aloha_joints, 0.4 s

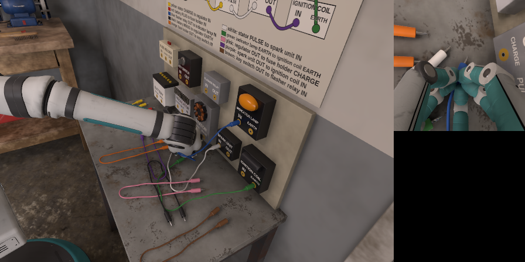R joints 38 28 82 48 68 12, 664 -249 26, 53 45 -72, 44 -87 -22, 6, tips 0 -11 145, 9 -3 144, 6 8 145, -5 11 145, -10 -5 145. Torso joints 347. Base. Camera 216 -711 553, 59 55 -59, 71 -70 5
[0.657, 0.486, 1.432, 0.830, 1.181, 0.213, 0.04, 0.000, -0.011, 0.145, 0.009, -0.003, 0.144, 0.006, 0.008, 0.145, -0.005, 0.011, 0.145, -0.010, -0.005, 0.145, 0.347, 0.000, 0.000, 0.000]

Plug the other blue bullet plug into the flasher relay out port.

[0.657, 0.484, 1.429, 0.829, 1.184, 0.217, 0.00, 0.000, -0.005, 0.142, 0.002, 0.000, 0.139, 0.001, 0.001, 0.140, -0.001, 0.002, 0.140, -0.002, -0.001, 0.140, 0.347, 0.000, 0.000, 0.000]
